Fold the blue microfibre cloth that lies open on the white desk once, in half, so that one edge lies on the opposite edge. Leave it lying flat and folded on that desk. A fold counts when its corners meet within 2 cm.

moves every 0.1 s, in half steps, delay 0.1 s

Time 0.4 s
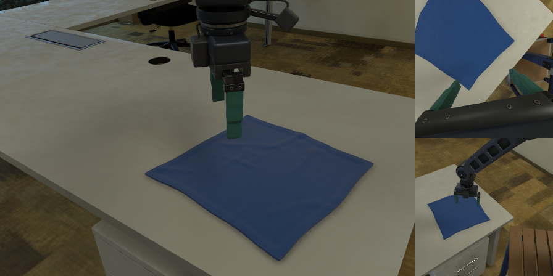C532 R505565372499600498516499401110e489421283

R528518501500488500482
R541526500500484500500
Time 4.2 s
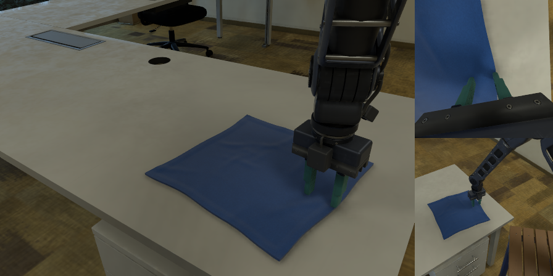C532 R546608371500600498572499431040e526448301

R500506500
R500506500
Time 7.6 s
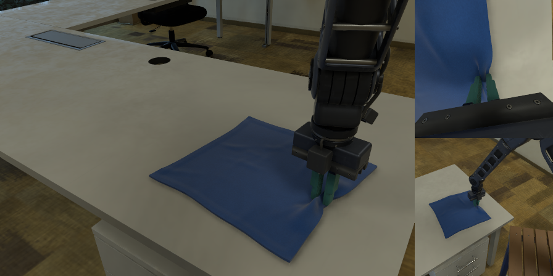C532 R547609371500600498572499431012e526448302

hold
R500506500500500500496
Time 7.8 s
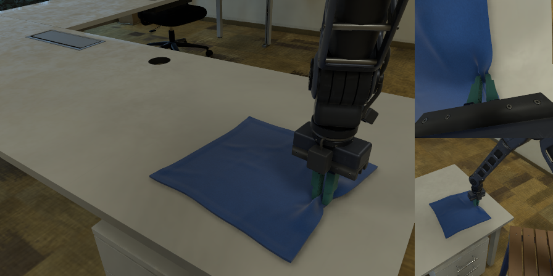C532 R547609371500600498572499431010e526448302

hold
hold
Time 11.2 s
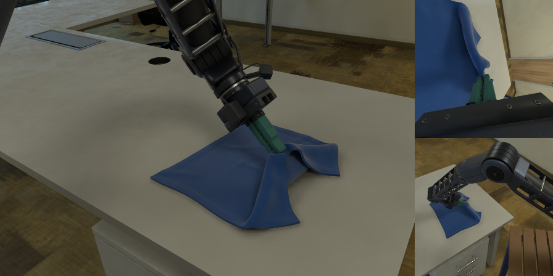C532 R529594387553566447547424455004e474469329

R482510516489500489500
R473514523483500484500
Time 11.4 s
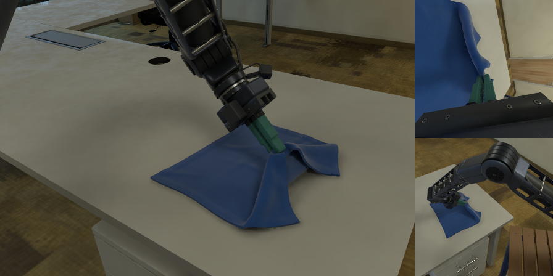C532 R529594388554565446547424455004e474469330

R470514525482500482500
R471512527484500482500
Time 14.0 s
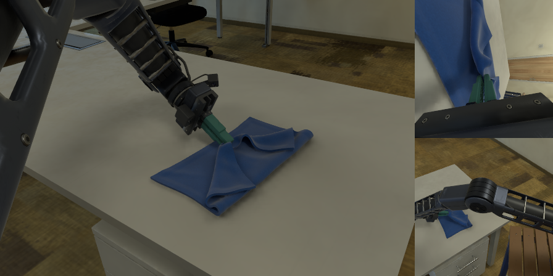C532 R507601408562548438535413467004e460500341

R488508512512500512500
R486510514514500514500
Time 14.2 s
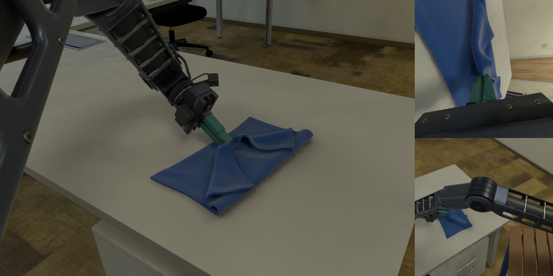C532 R507602409561552440538414465004e461500341

R485512515515500515500
R485512515516500518500
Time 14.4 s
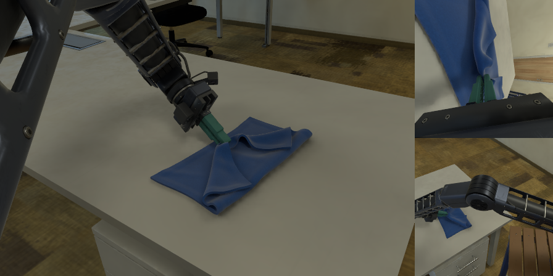C532 R505603410559556442541417461004e462498341

R485510515515500515500
R486508514515500515500
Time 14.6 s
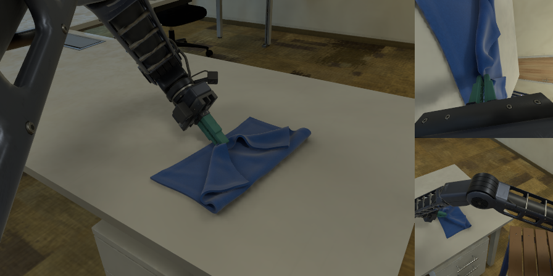C532 R504604411556561444544421458004e463496340

R489508511511500511500
R493506506509500510500
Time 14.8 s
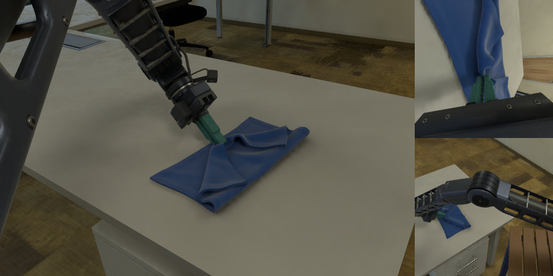C532 R503605412554565447547424455004e464495340

hold
hold
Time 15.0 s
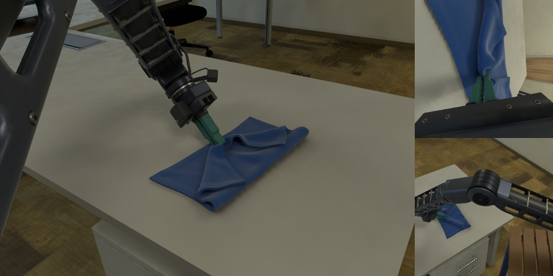C532 R503605413552568448549426453004e464494340

hold
hold
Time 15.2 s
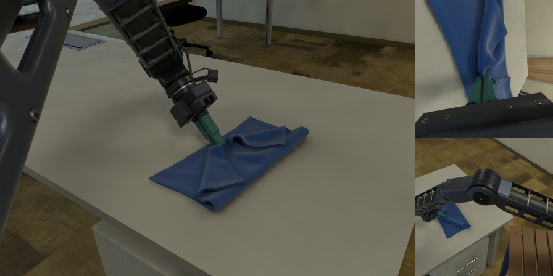C532 R503605413552568448550427453004e465493339

R496498505
R492498508
R489498511
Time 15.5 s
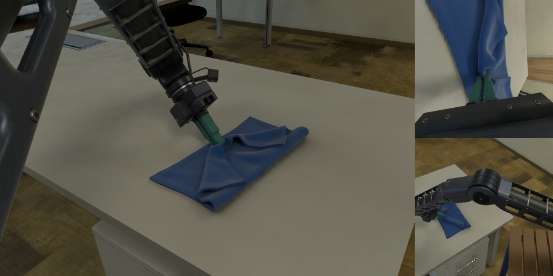C532 R502605413552569449550427453004e465493339

R489498511
hold
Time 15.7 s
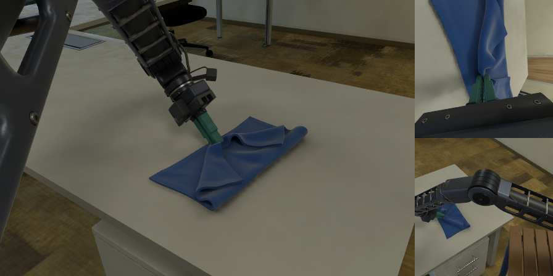C532 R501605414552569449550427453004e465493340

R496500505
hold
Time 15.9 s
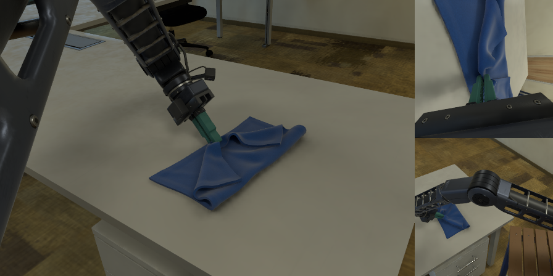C532 R501605414552568448550427453004e464494340

hold
hold
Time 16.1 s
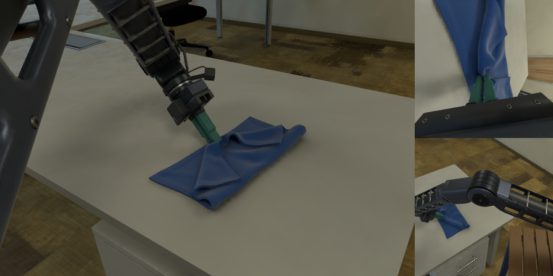C532 R501605415552568448550427453004e464494340

hold
R500498500500500500514
R500498500500500500510
hold
R500498500
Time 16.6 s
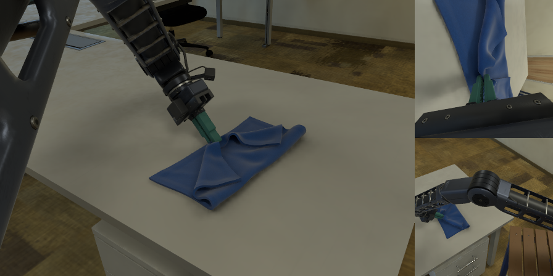C532 R501605415552568448550427453004e464494340

R500498500500500500504
R500496500
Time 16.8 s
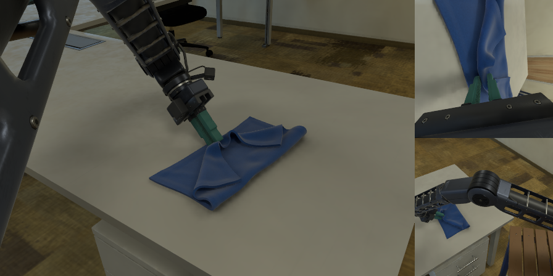C532 R501605415552568448550427453016e464494340

R500492500500500500514
R500490500
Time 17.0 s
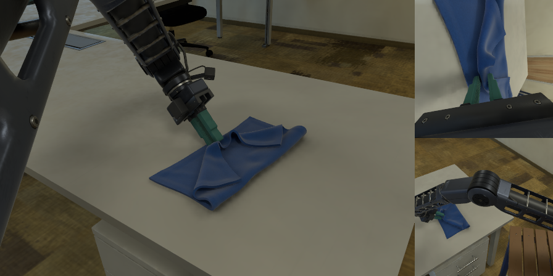C532 R501605415552568448550427453022e464494340

R498490499
R497492501
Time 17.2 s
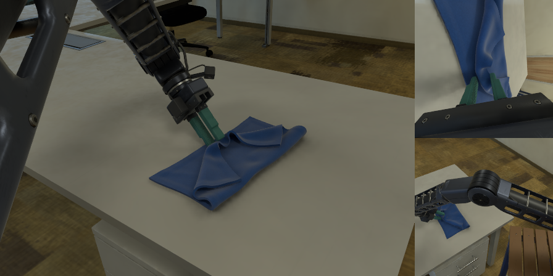C532 R501604415552568448550427453028e464494340

R495490502
R491486507502500501500
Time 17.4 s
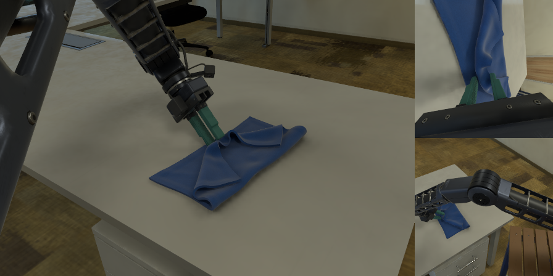C532 R501603415552568448550427453028e464493340

R487482510503500503500
R483474515506500507500
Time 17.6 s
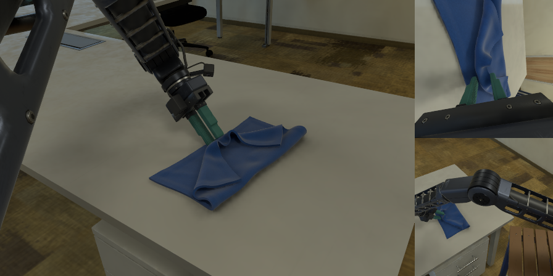C532 R500602415552569449550427453028e464493339

R482470518508500508500
R482466518508500508500
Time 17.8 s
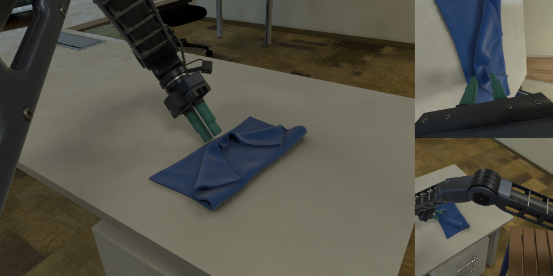C532 R499601416551569449550428452028e464492339

R484466517508500508500
R488470514508500508500
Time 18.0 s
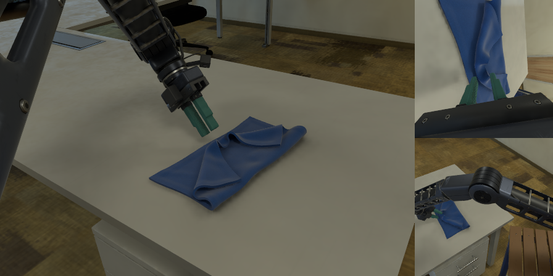C532 R497598418549572451552431450028e464490338

R492476510506500507500
R493484506
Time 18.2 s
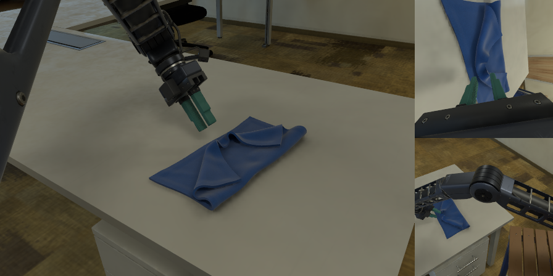C532 R496595419548574453554433449028e465488338

hold
hold
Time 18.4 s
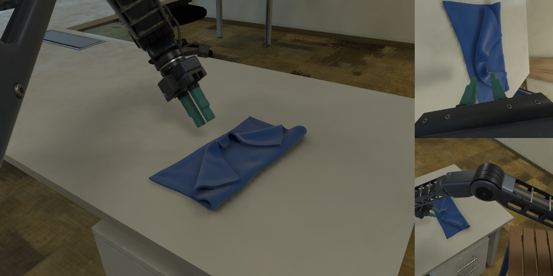C532 R496594419546575454555434448028e465486337

hold
R501498498504506500500
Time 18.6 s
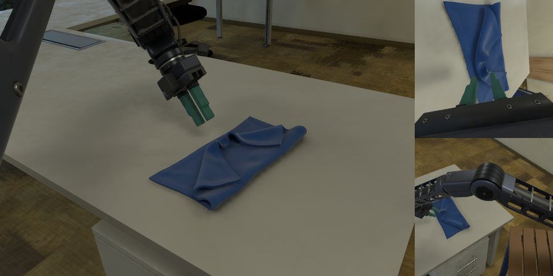C532 R495593419546576454555435448028e465486337

R504498495506512500500
R508498492511518500500
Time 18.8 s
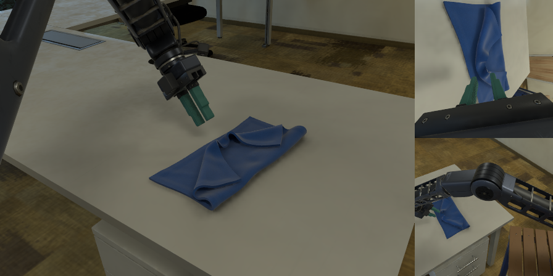C532 R495593419546576454554435447028e465486337

R510498491511522500500
R511496489513526501500
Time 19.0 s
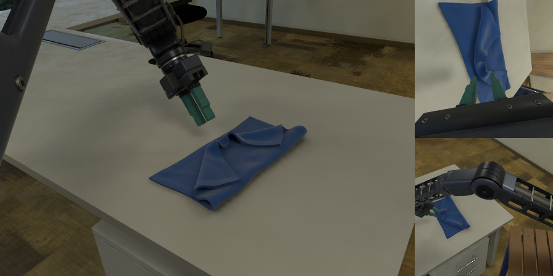C532 R496593419544577454552436444028e466485337

R513496490514528502500
R515496489515530500500
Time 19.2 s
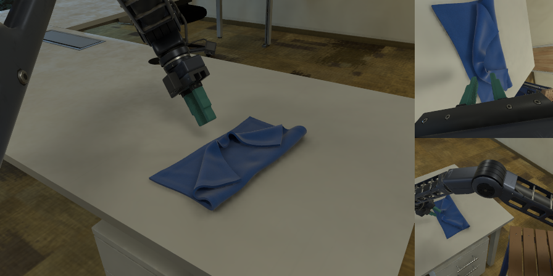C532 R497593418540579453547439437028e467484336

R514496488517532501500
R514496486517536501500
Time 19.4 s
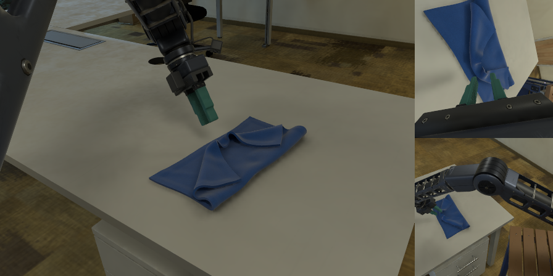C532 R498593417536581454542442430028e469482336

R514496486519538501500
R515496485519538501500
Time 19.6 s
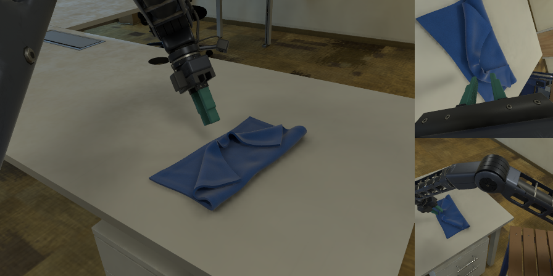C532 R499593416531583454535445424028e470480335

R517498485522540500500
R518500484522540500500
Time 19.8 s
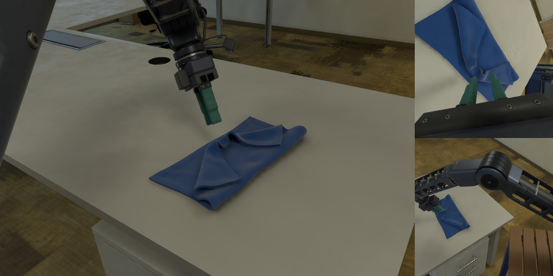C532 R500592415527586456526449418028e472478334

R518500484522542500500
R516502483522542500500
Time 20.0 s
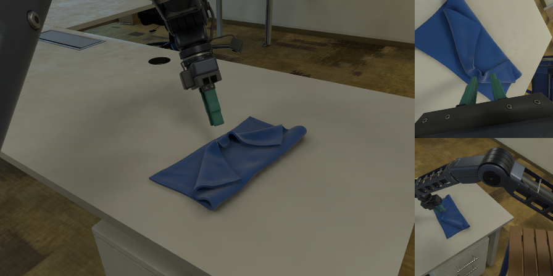C532 R502592413522588458517455412028e473475332

R516504483522542500500
R518504484523542501500
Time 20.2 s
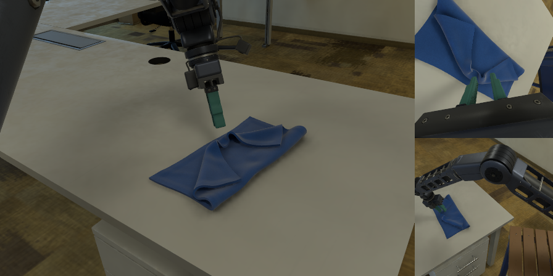C532 R503593412517591461506460409028e475472331

R518506482523544501500
R518506482523544501500
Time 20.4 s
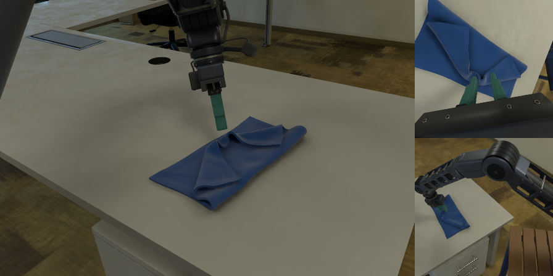C532 R504593411513593465496466406028e476469329

R518506484521542502500
R517508485521542502500
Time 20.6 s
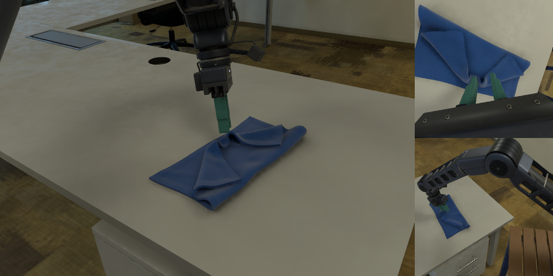C532 R506594409509595470484472405028e478466327

R517508485521540502500
R517510485522540500500
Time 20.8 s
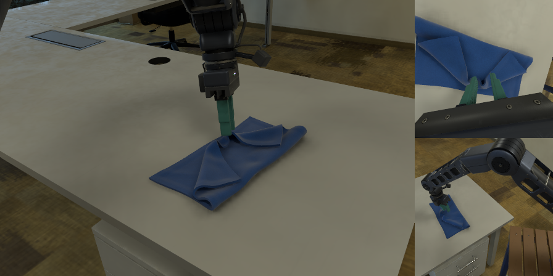C532 R507594408505597475473477406028e479463326

R517512485520538500500
R517510485520538500500
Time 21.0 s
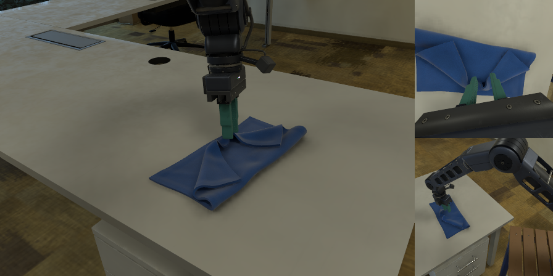C532 R509595407502598480463482409028e480461324

R514512486519536501500
R514510486517534501500
